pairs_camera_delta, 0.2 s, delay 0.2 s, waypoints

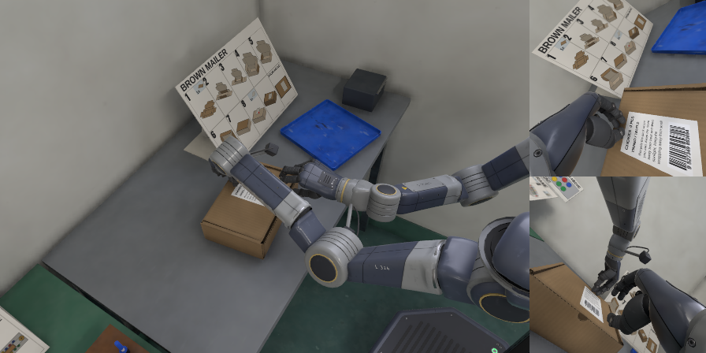R 61 23 1021, -58 10 81, -68 -60 -41, 31, tips 13 21 124, 24 66 126, 6 66 125, -10 41 65, -21 39 59. L -81 10 1103, 5 66 75, 28 71 -65, 3, tips 13 -39 124, 24 -57 126, 7 -57 126, -10 -40 66, -22 -39 59. Base. Camera 922, -6 -66 -75

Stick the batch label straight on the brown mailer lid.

R: position x=+17 y=-41 z=+11 rotation rx=-4.0 ry=-0.5 rz=-4.8 grip=-6 thumb thumb_x=+2 thumb_y=+6 thumb_z=+1 index index_x=+0 index_y=+0 index_z=+0 middle middle_x=+0 middle_y=+0 middle_z=+0 ring ring_x=+0 ring_y=+0 ring_z=-1 little little_x=+0 little_y=+0 little_z=+0 | L: position x=+0 y=+12 z=+8 rotation rx=-1.1 ry=+0.5 rz=-0.3 grip=+4 thumb thumb_x=+1 thumb_y=+1 thumb_z=+0 index index_x=+1 index_y=-5 index_z=+1 middle middle_x=+0 middle_y=-2 middle_z=+1 ring ring_x=+0 ring_y=+0 ring_z=-1 little little_x=+0 little_y=+0 little_z=+0 | base forward=+0 left=+0 turn_left=+0.0
